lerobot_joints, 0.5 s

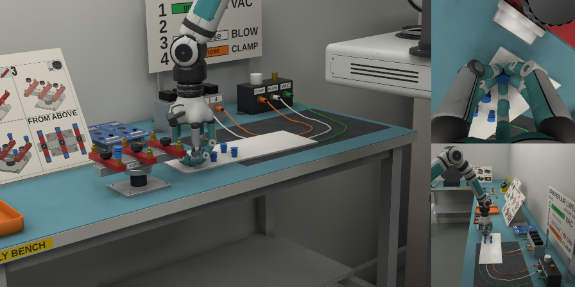R joints -32 50 103 0 27 61, 500 278 906, 1 0 -100, 87 -49 0, 16, tips 0 -16 147, 16 -5 147, 9 13 147, -10 13 147, -16 -5 147. Torso joints 833. Camera -722 1301 1399, 71 -64 -28, -67 -74 -3
{"j1.pos": -32.2, "j2.pos": 49.7, "j3.pos": 102.6, "j4.pos": 0.0, "j5.pos": 27.2, "j6.pos": 61.4, "grip.pos": 10, "thumb_x.pos": 0.0, "thumb_y.pos": -16.0, "thumb_z.pos": 146.6, "index_x.pos": 15.6, "index_y.pos": -4.9, "index_z.pos": 146.7, "middle_x.pos": 9.4, "middle_y.pos": 13.1, "middle_z.pos": 146.7, "ring_x.pos": -9.8, "ring_y.pos": 13.2, "ring_z.pos": 146.7, "little_x.pos": -15.7, "little_y.pos": -5.3, "little_z.pos": 146.5, "t1.pos": 833.2}

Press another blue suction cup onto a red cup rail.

{"j1.pos": -32.4, "j2.pos": 49.8, "j3.pos": 102.3, "j4.pos": -0.7, "j5.pos": 27.9, "j6.pos": 62.2, "grip.pos": 0, "thumb_x.pos": 0.0, "thumb_y.pos": -2.0, "thumb_z.pos": 138.7, "index_x.pos": -3.4, "index_y.pos": 1.6, "index_z.pos": 134.7, "middle_x.pos": -2.3, "middle_y.pos": -3.0, "middle_z.pos": 135.4, "ring_x.pos": 2.3, "ring_y.pos": -3.2, "ring_z.pos": 135.0, "little_x.pos": 3.3, "little_y.pos": 0.7, "little_z.pos": 135.2, "t1.pos": 833.1}
